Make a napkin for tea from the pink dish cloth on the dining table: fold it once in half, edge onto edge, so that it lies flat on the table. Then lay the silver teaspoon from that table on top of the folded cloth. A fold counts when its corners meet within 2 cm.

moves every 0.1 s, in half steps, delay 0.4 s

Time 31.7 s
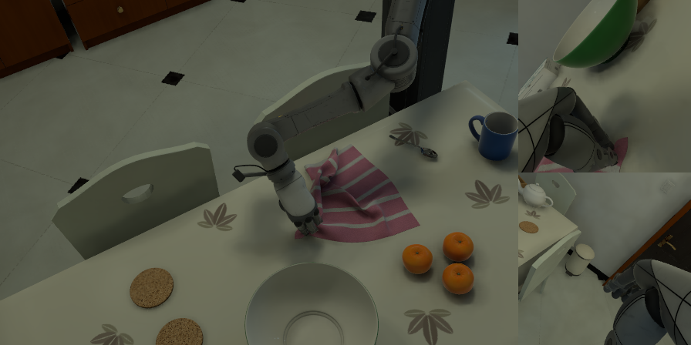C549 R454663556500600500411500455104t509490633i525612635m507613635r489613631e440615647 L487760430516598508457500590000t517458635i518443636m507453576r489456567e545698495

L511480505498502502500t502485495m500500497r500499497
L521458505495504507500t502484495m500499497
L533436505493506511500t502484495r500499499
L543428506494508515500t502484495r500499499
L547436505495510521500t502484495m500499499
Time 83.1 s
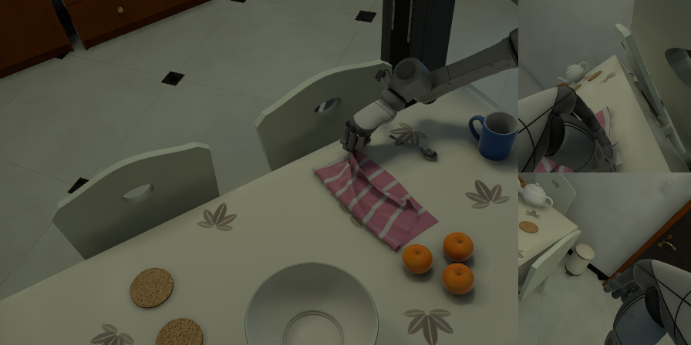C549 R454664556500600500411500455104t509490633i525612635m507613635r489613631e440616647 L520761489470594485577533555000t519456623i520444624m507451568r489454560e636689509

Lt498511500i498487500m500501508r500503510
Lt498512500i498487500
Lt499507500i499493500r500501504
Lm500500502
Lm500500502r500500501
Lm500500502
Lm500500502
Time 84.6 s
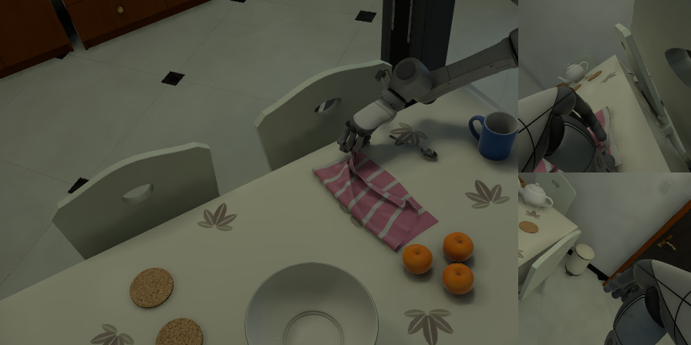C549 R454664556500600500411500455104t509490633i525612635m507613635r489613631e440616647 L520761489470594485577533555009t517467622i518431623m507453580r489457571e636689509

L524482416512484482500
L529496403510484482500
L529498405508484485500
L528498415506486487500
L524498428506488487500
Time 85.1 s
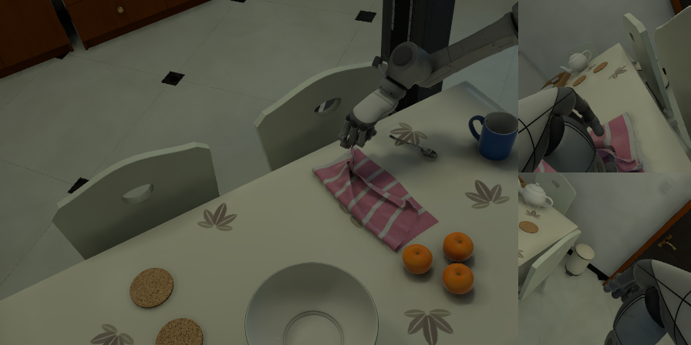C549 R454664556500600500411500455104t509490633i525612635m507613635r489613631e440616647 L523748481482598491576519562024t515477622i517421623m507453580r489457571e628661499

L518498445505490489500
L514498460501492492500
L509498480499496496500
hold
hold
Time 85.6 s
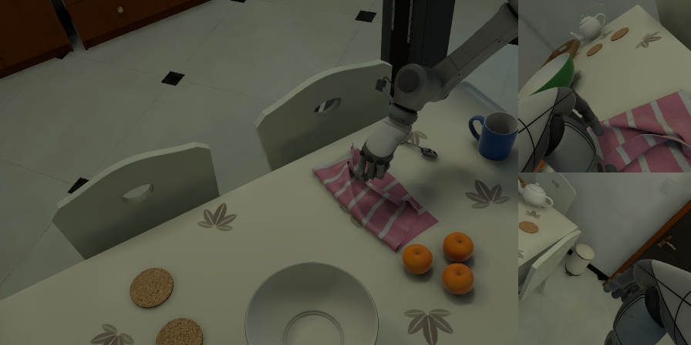C549 R454663556500600500411500455104t509490633i525612635m507613635r489613631e440616647 L530749457496600499568503573025t515478622i517421623m507453580r489457571e619648495

hold
L494504517500506500500t501496500i501503500
L488512530500510500500
L486522532500512500500t501488498i502511497m500500498r500499497
L488528528500510500500t500498500i500502500m500500501r500499500
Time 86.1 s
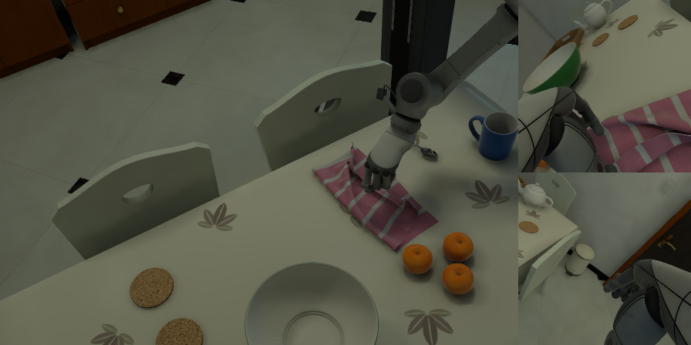C549 R454663556500600500411500455104t509490633i525612635m507613635r489613631e440616647 L532749451500600500566500575025t515478622i517421623m507453580r489457571e618647494

L492532517500506500500t500494499i500505499m499500500r500500499
L497532508t499504501i499496502m500500501r500501502
L503526504
L503518504r500500501
L502508502
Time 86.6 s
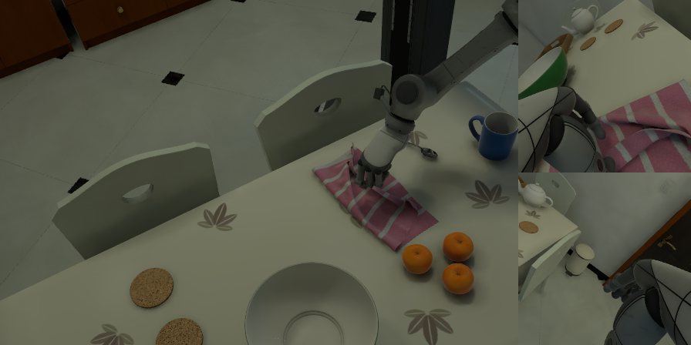C549 R454663556500600500411500455104t509490633i525612635m507613635r489613631e440616647 L529754457500600501571499570013t516470621i518429622m507453579r489456570e619654494

L500502502
hold
hold
Lt500498500i500502500
Lt501495500i501505500
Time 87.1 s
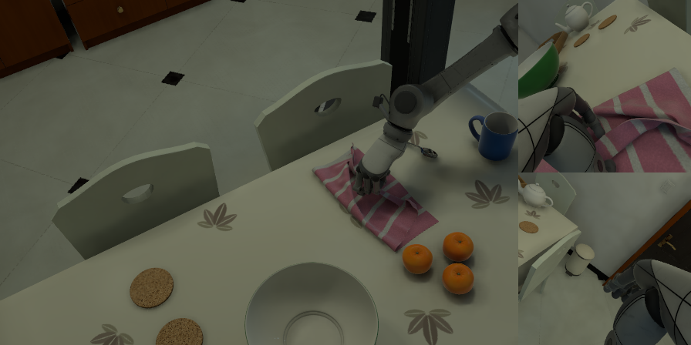C549 R454664556500600500411500455104t509490633i525612635m507613635r489613631e440616647 L529761458500600501572499569018t516473622i517425624m507453580r489457572e620662494

hold
Lt501495500i501505500
Lt501495500i500505500
Lt501495500i500505500
Lt501495500i500505500
Lt501495500i501505500
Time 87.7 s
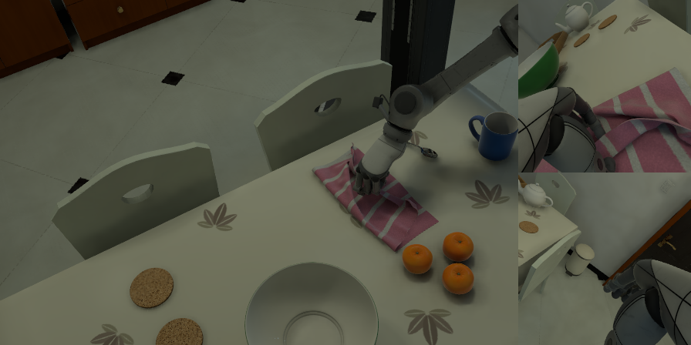C549 R454664556500600500411500455104t509490633i525612635m507613635r489613631e440616647 L529761458500600501572500569013t516470622i518429624m507453580r489457572e620663494

Lt501495500i501505500
Lt501495500i501505500
Lt501495500i500505500
Lt501495500i500505499
Lt501495500i501505499
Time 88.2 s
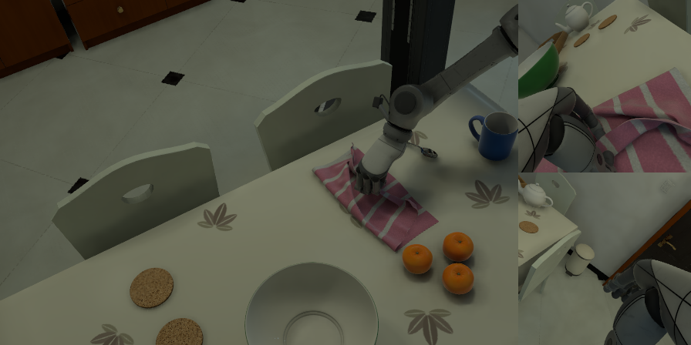C549 R454664556500600500411500455104t509490633i525612635m507613635r489613631e440616647 L529761458500600501572499569000t518461622i519437624m507453580r489457572e620663494

Lt501495500i501506499
Lt500497499i500503498
Lt501493497i501507496m500500499r500500498
Lt501490496i502510495m500500496r500500497
Lt501490496r500500497
Lt501490496m500500497r500500497
Lt501490496i501510495m500500497r500500497
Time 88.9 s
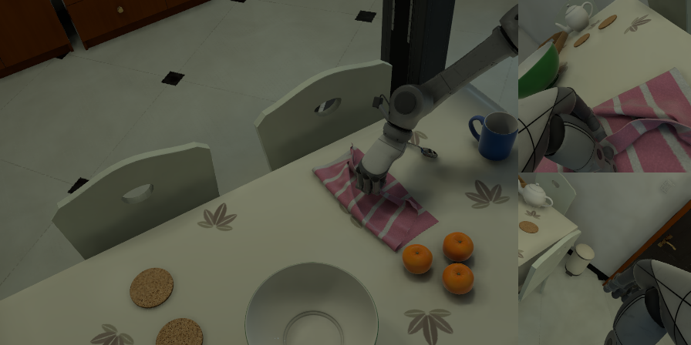C549 R454664556500600500411500455104t509490633i525612635m507613635r489613631e440616647 L529761458500600501572499569000t518457623i519441625m507453580r489457571e620663494

Lt501490496m500500497r500500497
Lt501490496m500500497r500500497
Lt501490496m500500497r500499497
Lt501490496m500500497r500499497
L503496504t501490496m500500497r500499497
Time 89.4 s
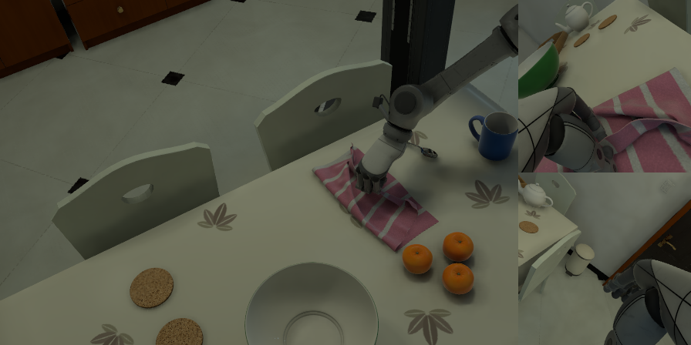C549 R454664556500600500411500455104t509490633i525612635m507613635r489613631e440616647 L529761458500600501572499569000t518457623i519442625m507453574r489456566e620663494

L508488503496504503500t501490496m500499497r500499498
L515480506493508507500t501490496
L521478509493510509500t501490496r500498499
L526480510493512509500t501490496
L530486512491514509500t501490496
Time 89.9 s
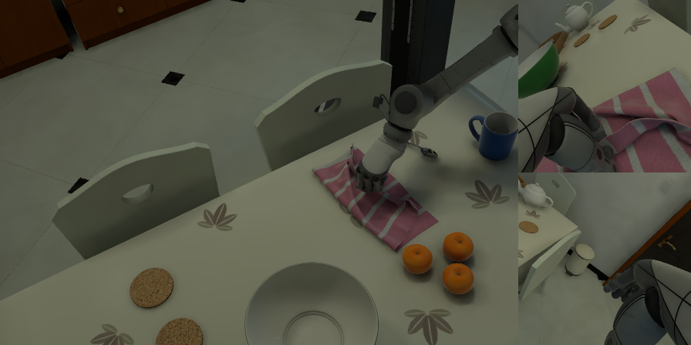C549 R454664556500600500411500455104t509490633i525612635m507613635r489613631e440616647 L529760458499600500573501568000t518457623i519442625m507452569r489455561e621662494

L532496512492514511500t501490496e548522527
L534506511493512511500t501490496
L534512511493510511500t501490496
L532520510493508509500t501490496
L525522508495506507500t501490496
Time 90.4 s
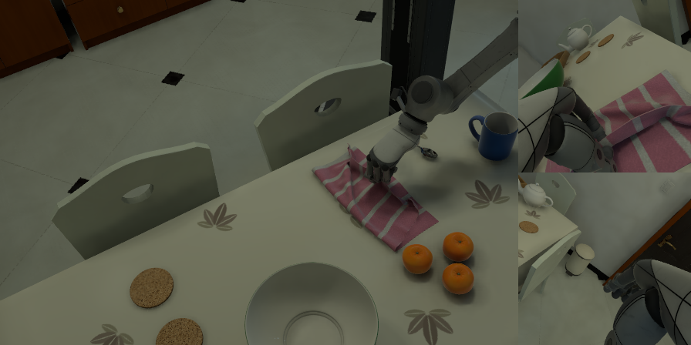C549 R454664556500600500411500455104t509490633i525612635m507613635r489613631e440616647 L535756459492599493579511560000t518457623i519442625m507452568r489453560e628660499

L515516506t501490496
Lt501490496
Lt501490496
Lt501490496
Lt501490496
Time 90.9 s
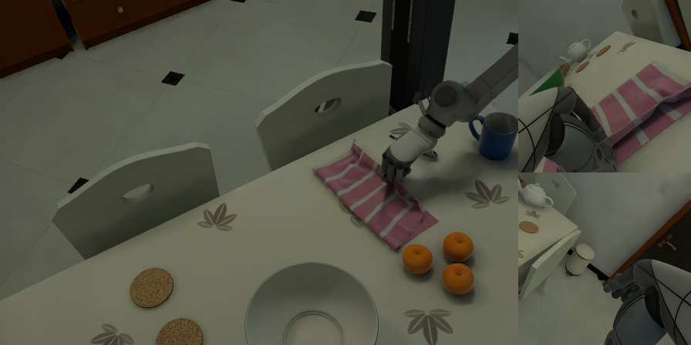C549 R454663556500600500411500455104t509490633i525612635m507613635r489613631e440616647 L542761461483598489582520553000t518456623i519442625m507452568r489453560e641672508

Lt501490496
Lt501490496
Lt501490496
Lt501490496
Lt501490496
Lt501490496
Lt501490496
Lt501490496
Lt501490496
Lt501490496
Lt501490496
Lt501490496
Lt501490496
Lt501490496
Lt501490497
Lt501490497
Lt501490496
Lt501491496
Lt501491496
Lt501491496
Lt501491497
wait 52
Lt501491496
Lt500494497i501506496m500500502r500501502
Lt499503499i500498498m500503504r500501505
Lt498508500i499492499m499501507r500504508
Lt498510500i499491500r500503507
Lm500500504r500501506
Lt500503500m500500502
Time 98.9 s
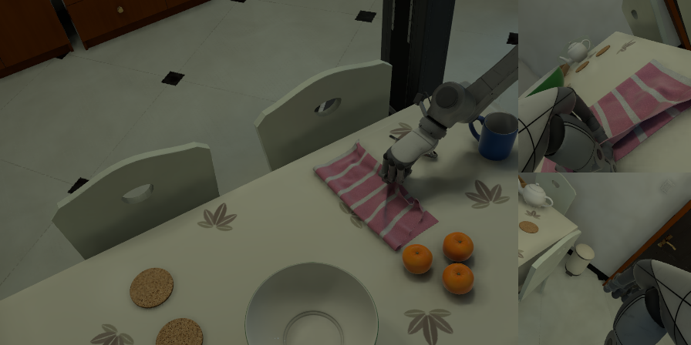C549 R454664556500600500411500455104t509490633i525612635m507613635r489613631e440616647 L542761461483598489582520553000t518457623i519441624m507452569r489454561e641673509

Lm500500502
Lm500500502
Li500501500m500500502
Lm500500503
hold
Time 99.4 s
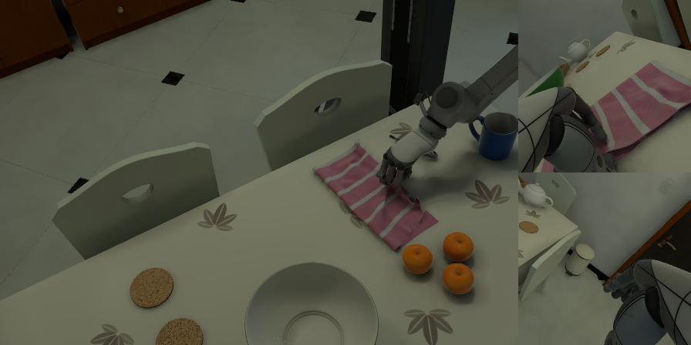C549 R454664556500600500411500455104t509490633i525612635m507613635r489613631e440616647 L542761461483598489582520553008t517466622i518432624m507454578r489456571e641673509

Lm500499502
hold
L503498504502500498500
L507498505507498491500
L513498508512496484500
L517496508513496478500
L519480503515494476500
L518464497515492478500
L513458492510492484500
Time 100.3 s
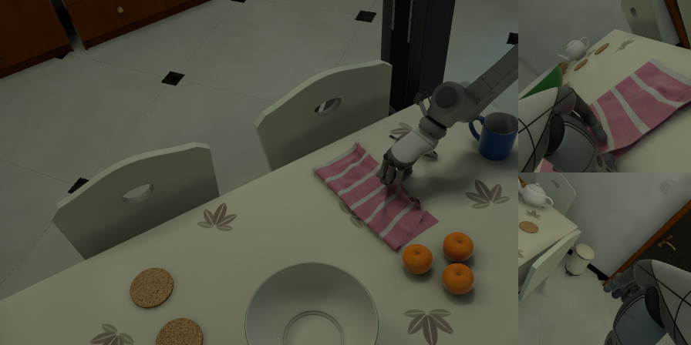C549 R454663556500600500411500455104t509490633i525612635m507613635r489613631e440616647 L543761462487599492583515555008t517466622i518432624m507453580r489456571e638665505

L508458487505492491500
L501458482501492496500e488468502
L501460482501492496500e513496508
L507464475501490496500e521510509
L512474446498484500500e521524505
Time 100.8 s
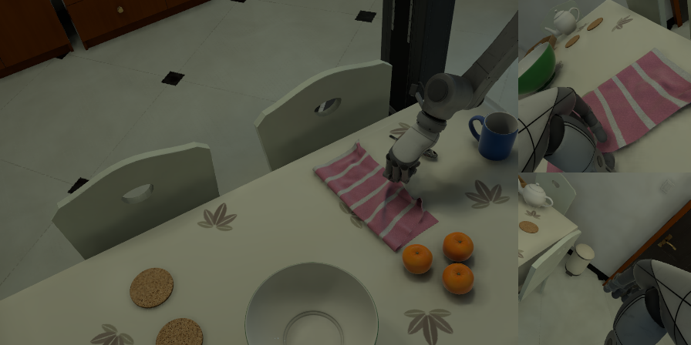C549 R454664556500600500411500455104t509490633i525612635m507613635r489613631e440616647 L548756461504600503580495560008t517466622i518432624m507453580r489456571e625644499

L513482421493480505500e508532497
L512492417491478507500e501530494
L512494430493480505500e490526489
L509494448495486505500e491518491
L507494465494490503500
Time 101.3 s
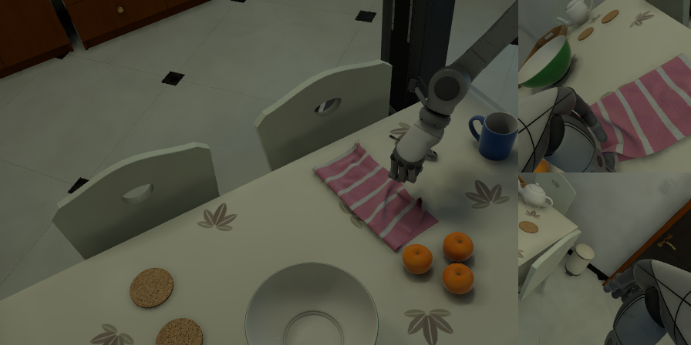C549 R454663556500600500411500455104t509490633i525612635m507613635r489613631e440616647 L549747453506600505573492568008t517466622i518432624m507453580r489456571e628642501

hold
L504496497
hold
hold
L503498506500508500500t500502500i500498500
